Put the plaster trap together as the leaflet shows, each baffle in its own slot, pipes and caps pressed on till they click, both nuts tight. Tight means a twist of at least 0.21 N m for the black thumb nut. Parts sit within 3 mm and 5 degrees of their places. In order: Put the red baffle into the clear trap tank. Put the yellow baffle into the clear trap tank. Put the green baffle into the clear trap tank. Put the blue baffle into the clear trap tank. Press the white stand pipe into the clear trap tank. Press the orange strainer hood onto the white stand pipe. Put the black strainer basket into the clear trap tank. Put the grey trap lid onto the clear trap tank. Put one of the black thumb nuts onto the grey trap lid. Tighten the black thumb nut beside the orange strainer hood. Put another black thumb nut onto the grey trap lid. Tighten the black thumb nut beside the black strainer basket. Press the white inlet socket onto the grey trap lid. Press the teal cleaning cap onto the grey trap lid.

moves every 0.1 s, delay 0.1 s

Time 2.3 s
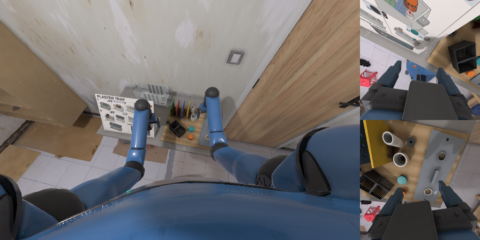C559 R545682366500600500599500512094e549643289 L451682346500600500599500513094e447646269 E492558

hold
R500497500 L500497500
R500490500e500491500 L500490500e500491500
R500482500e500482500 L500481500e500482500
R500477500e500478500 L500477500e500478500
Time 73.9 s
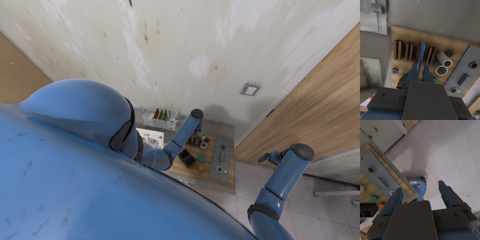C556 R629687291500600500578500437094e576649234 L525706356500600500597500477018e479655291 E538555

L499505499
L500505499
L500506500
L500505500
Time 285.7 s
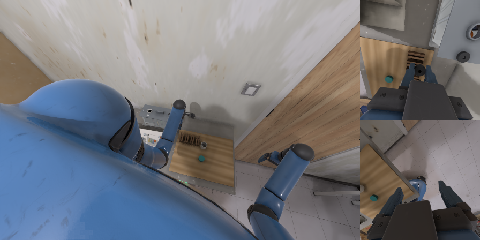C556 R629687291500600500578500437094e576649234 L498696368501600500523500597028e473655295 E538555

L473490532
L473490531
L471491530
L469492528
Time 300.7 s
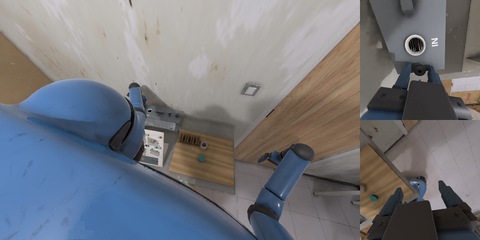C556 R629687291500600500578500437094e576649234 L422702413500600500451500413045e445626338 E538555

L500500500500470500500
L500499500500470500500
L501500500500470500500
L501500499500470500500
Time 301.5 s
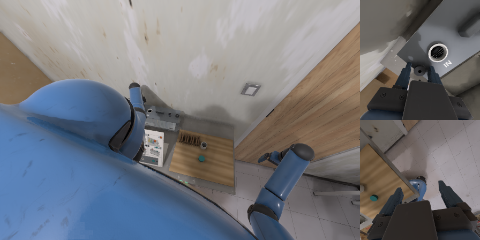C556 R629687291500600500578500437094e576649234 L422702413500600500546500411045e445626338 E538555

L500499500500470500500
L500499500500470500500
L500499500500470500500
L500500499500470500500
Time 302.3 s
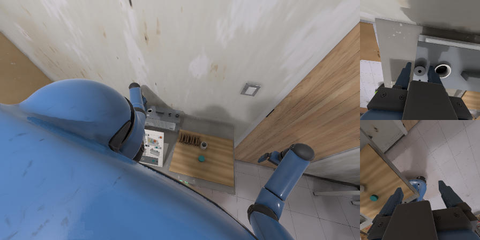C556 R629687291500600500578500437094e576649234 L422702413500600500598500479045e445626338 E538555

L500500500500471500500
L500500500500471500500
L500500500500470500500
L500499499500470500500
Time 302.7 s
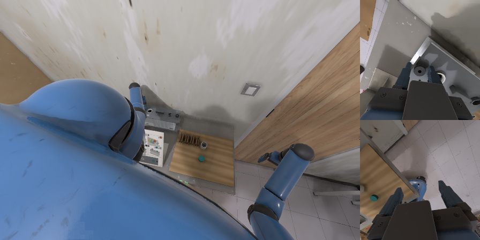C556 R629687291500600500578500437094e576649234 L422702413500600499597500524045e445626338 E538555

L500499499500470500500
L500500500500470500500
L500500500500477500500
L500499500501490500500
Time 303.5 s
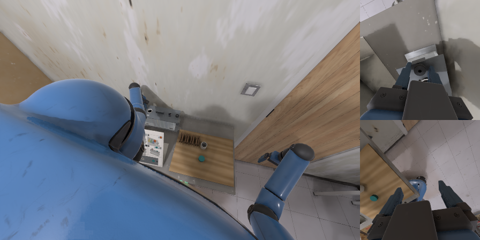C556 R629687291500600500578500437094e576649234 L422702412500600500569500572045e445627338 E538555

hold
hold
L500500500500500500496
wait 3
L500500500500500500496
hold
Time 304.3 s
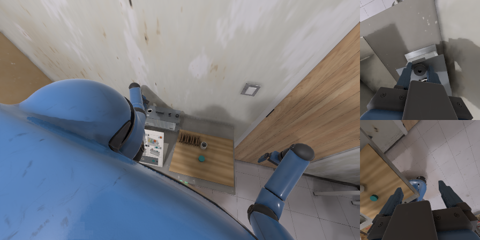C556 R629687291500600500578500437094e576649234 L422702412500600500569500572037e445626338 E538555

L500499500500500500496
hold
L500500499500500500496
hold
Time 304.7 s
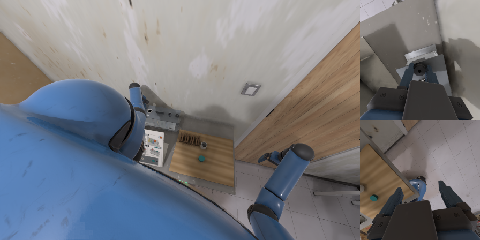C556 R629687291500600500578500437094e576649234 L422702412500600500569500572029e445626338 E538555

L500500499500500500496
hold
L500500500500500500496
L500500500500500500505
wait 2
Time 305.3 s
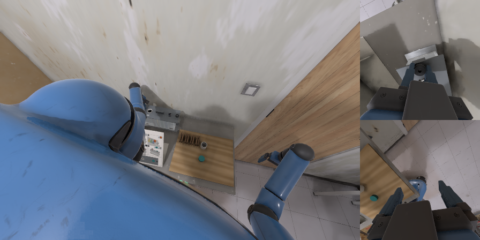C556 R629687291500600500578500437094e576649234 L422702413500600500569500572029e445626338 E538555

hold
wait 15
L500500499500509500500
L500500499500525500500
L500500499500535500500
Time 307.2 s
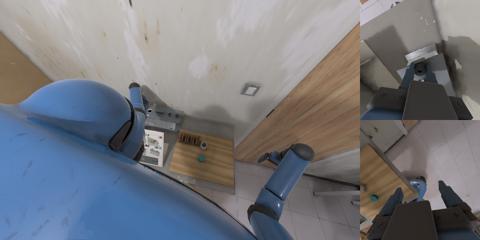C556 R629687291500600500578500437094e576649234 L422702413500600500581500558029e445627338 E538555

L500500500500538500500
L500500500500539500500
L500500500500539500500
L500500500499538500500
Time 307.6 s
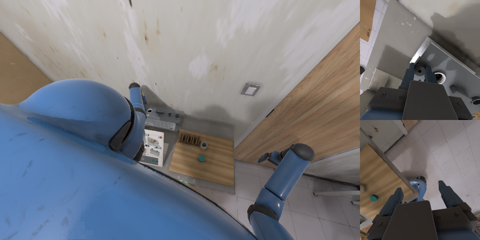C556 R629687291500600500578500437094e576649234 L422702413500600500599500510029e445626338 E538555

L500500500500538500500
L500500500500539500500
L500500500500539500500
L500500500500539500500
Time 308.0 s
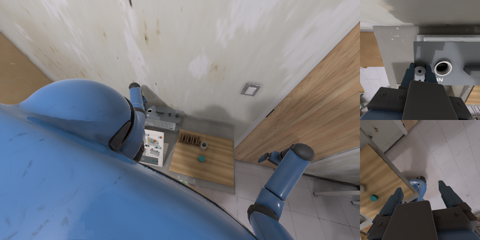C556 R629687291500600500578500437094e576649234 L422702413500600499588500452029e445626338 E538555

L500500500500538500500
L500500500500538500500
L500500500500539500500
L500500500500539500500
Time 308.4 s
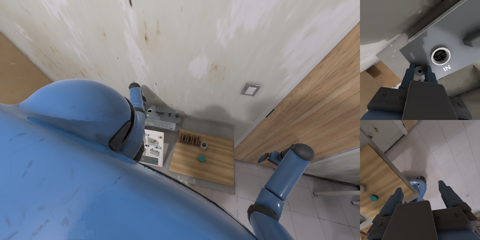C556 R629687291500600500578500437094e576649234 L422702413500600500546500411029e445626338 E538555

L500500500500539500500
L500500500500538500500
L500500500500538500500
L500500500500539500500
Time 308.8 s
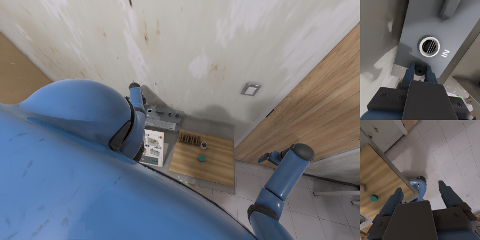C556 R629687291500600500578500437094e576649234 L422702413500600500481500402029e445626338 E538555

L500500500500539500500
L500500500500538500500
L500500500500530500500
L500500500500514500500
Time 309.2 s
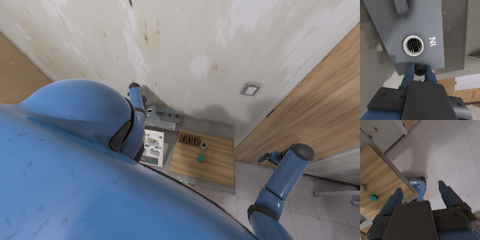C556 R629687291500600500578500437094e576649234 L422702413500600500436500423029e445626338 E538555

hold
hold
L500500500500500500516
hold
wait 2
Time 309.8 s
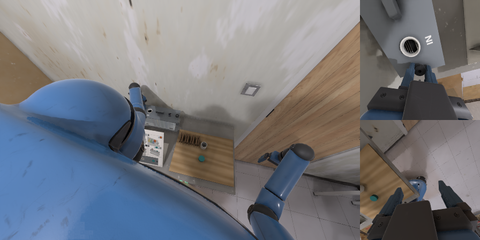C556 R629687291500600500578500437094e576649234 L422702413500600500431500428034e445626338 E538555

hold
hold
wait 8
L500499500500493500500
L500499500500481500500
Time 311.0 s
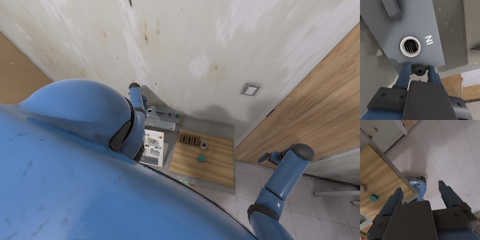C556 R629687291500600500578500437094e576649234 L422702413500600500432500427045e445626338 E538555

L500500499500473500500
L500500499500470500500
L500500500500470500500
L500500500500470500500
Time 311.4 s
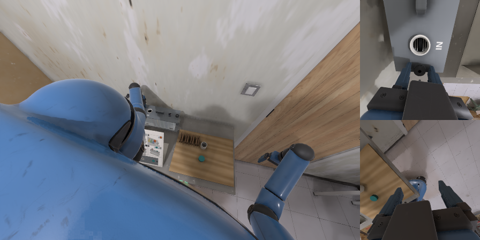C556 R629687291500600500578500437094e576649234 L422702413500600500467500406045e445626338 E538555

L500500500500470500500
L500499500500470500500
L500499500500470500500
L500500499500470500500
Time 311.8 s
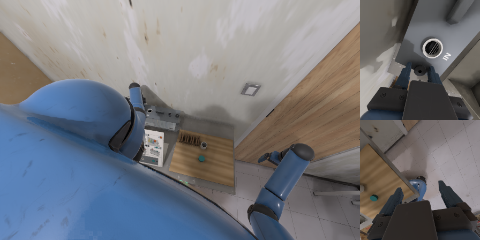C556 R629687291500600500578500437094e576649234 L422702413500600500519500402045e445626338 E538555

L500500499500470500500
L500499500500470500500
L500499500500470500500
L500500500500471500500
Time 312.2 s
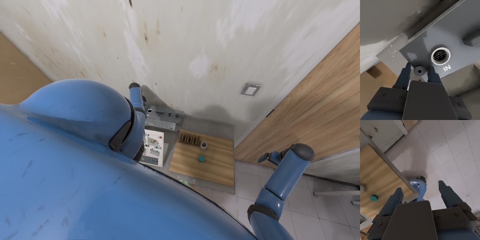C556 R629687291500600500578500437094e576649234 L422702413500600500557500418045e445626338 E538555

L499500499500471500500
L499500499500470500500
L500500500500470500500
L501500500500470500500
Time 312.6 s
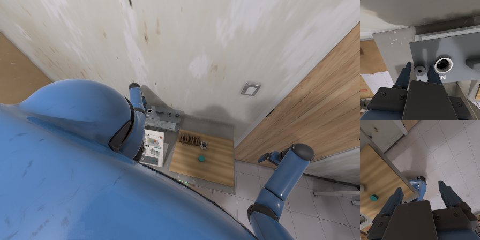C556 R629687291500600500578500437094e576649234 L421702413500600500587500451045e445626338 E538555

L500499500500470500500
L500499500500470500500
L500499500500470500500
L500500500500470500500
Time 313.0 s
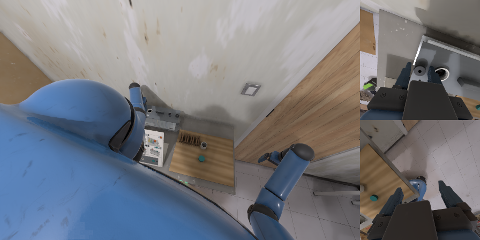C556 R629687291500600500578500437094e576649234 L422702413500600500600500496045e445626338 E538555

L500500500500471500500
L500500500500471500500
L500499500500470500500
L499499499500470500500
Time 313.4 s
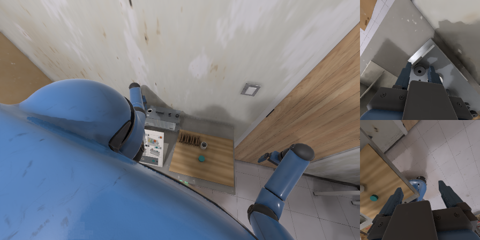C556 R629687291500600500578500437094e576649234 L422702413500600499591500541045e445626338 E538555

L499499499500470500500
L500500500500477500500
L501500500501490500500
hold
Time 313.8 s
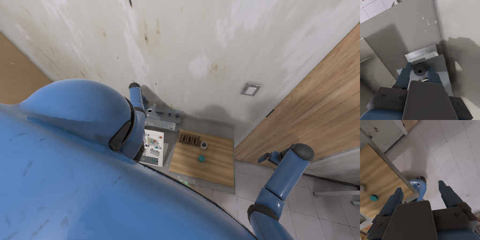C556 R629687291500600500578500437094e576649234 L422702413500600500570500572045e444626338 E538555

L500500500500500500500
hold
hold
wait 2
L500499500500500500496
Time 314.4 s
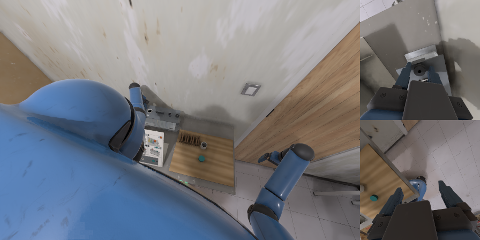C556 R629687291500600500578500437094e576649234 L422702413500600500569500572045e445626338 E538555

hold
hold
L500500499500500500496
L500500499500500500496
L500500500500500500496
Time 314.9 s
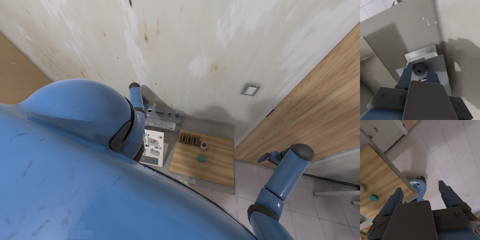C556 R629687291500600500578500437094e576649234 L422702413500600500569500572037e445626338 E538555

L500500500500500500496
L500500500500500500496
L500500500500500500496
L500499500500500500496
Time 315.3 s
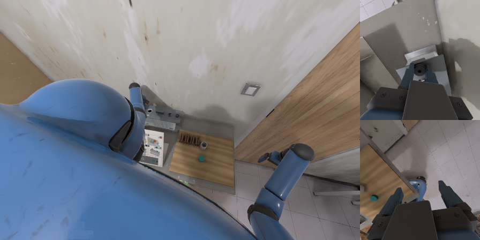C556 R629687291500600500578500437094e576649234 L422702413500600500569500572030e445626338 E538555

hold
L500499500500500500496
L500499500500500500496
L500499500500500500505
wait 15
L500499500500509500500
L500499500500525500500
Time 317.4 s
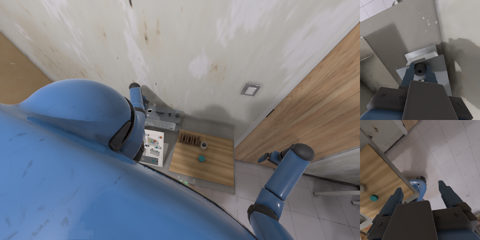C556 R629687291500600500578500437094e576649234 L422702413500600500569500572029e445626338 E538555

L500499500500535500500
L500499500500538500500
L500499500500539500500
L500499500500539500500
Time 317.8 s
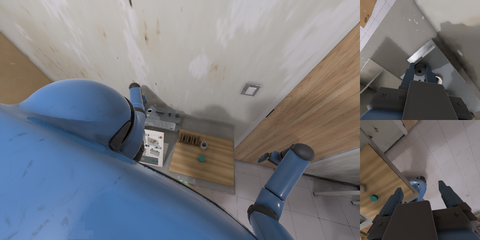C556 R629687291500600500578500437094e576649234 L422702413500600500595500533029e445626338 E538555

L500499500500538500500
L500499500500538500500
L500499500500539500500
L500499500500539500500
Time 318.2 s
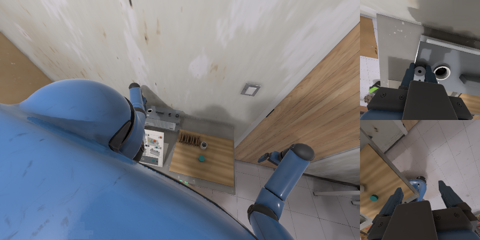C556 R629687291500600500578500437094e576649234 L422702413500600500597500474029e445626338 E538555

L500499500500539500500
L500499500500539500500
L500499500500538500500
L500499500500538500500
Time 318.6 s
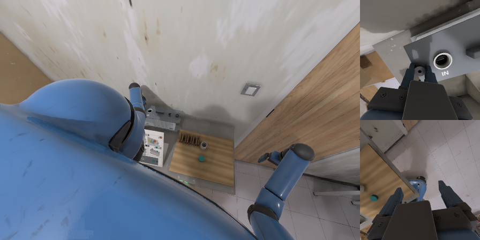C556 R629687291500600500578500437094e576649234 L422703413500600499565499424029e445626338 E538555

L500499500500539500500
L500499500500539500500
L500499500500538500500
L500499500500538500500
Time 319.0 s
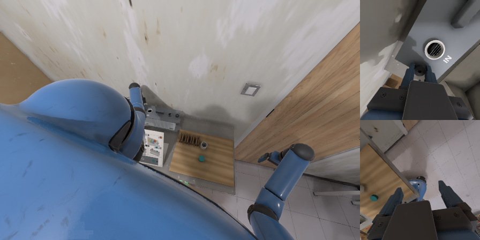C556 R629687291500600500578500437094e576649234 L422703413500600499503499400029e445626338 E538555

L500499500501539500500
L500499500501539500500
L500499500500539500500
L500499500500530500500
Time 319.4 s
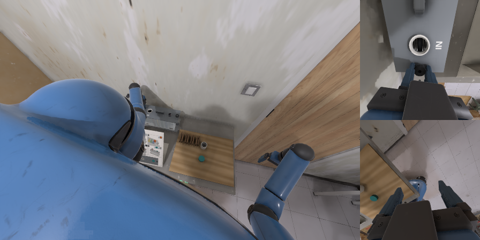C556 R629687291500600500578500437094e576649234 L422703413500600500453500412029e445626338 E538555

L500499500500514500500
hold
hold
L500500500500500500516
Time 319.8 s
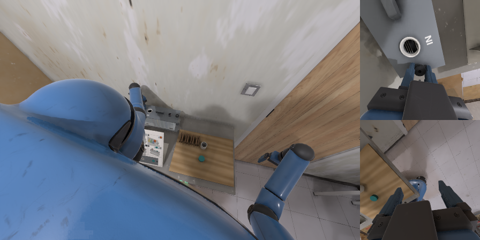C556 R629687291500600500578500437094e576649234 L422703413500600500431500428029e445626338 E538555

hold
hold
hold
hold
hold
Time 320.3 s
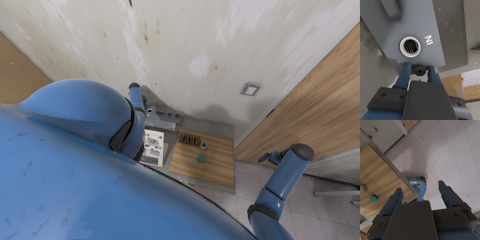C556 R629687291500600500578500437094e576649234 L422703413500600500430500428045e445626338 E538555

hold
L500499499
hold
hold
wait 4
